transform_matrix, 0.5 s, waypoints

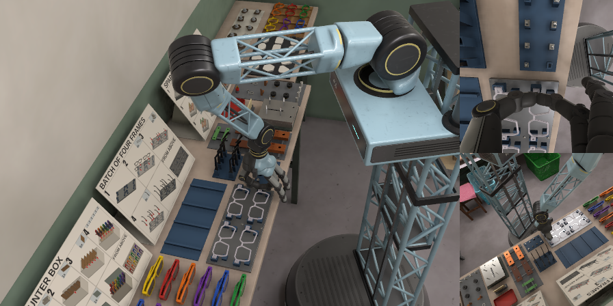R 389 -132 39, 0 0 -100, -92 38 0, 0, tips 0 -11 158, 30 95 176, 0 8 160, -30 95 176. Camera 532 1026 1390, -3 -71 -71, -99 11 -7
matrix: -0.383 -0.924 0.002 0.389 -0.924 0.383 0.004 -0.132 -0.004 0.000 -1.000 0.039; gripper: 0.000; thumb: 0.000 -0.011 0.158; index: 0.030 0.095 0.176; middle: 0.000 0.008 0.160; ring: -0.030 0.095 0.176

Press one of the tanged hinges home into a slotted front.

matrix: -0.383 -0.924 0.002 0.389 -0.924 0.383 0.004 -0.132 -0.004 0.000 -1.000 0.037; thumb: 0.000 -0.007 0.155; middle: 0.000 0.003 0.158
